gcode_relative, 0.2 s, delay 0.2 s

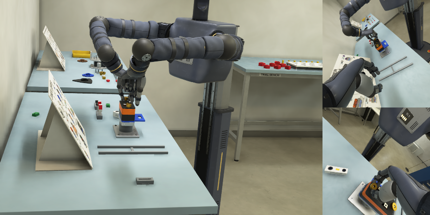R 397 -48 999, 0 0 -100, -96 26 0, 13, tips 14 32 124, 24 62 125, 6 59 124, -10 43 56, -22 42 51. L 582 291 1087, 0 0 -100, 34 94 0, 26, tips 14 -26 124, 24 -67 125, 6 -67 125, -10 -40 66, -22 -39 60. Base. Camera 1466 1550 1490, -60 -76 -27, -79 60 8

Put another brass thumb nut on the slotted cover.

T1 G91 G1 X0.6 Y-2.3 Z-1.0 A0.0 B0.3 C-23.4 S0.2
T2 G91 G1 X0.0 Y0.0 Z0.0 A0.0 B0.0 C0.0 S26.3
